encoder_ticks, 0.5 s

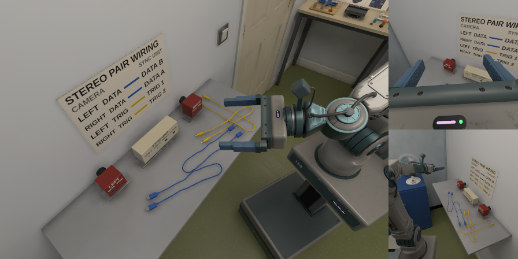R joints 1 -12 4 126 -99 39 -70, 524 -117 430, 77 -60 -22, -60 -80 6, 110. Torso joints 586. Base. Camera 723 134 821, -25 -55 -80, -89 46 -4
2061,1909,2089,3483,921,2494,1246,110,586,0,0,2048

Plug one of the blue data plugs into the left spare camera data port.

2061,1909,2088,3483,920,2493,1246,110,586,0,0,2192
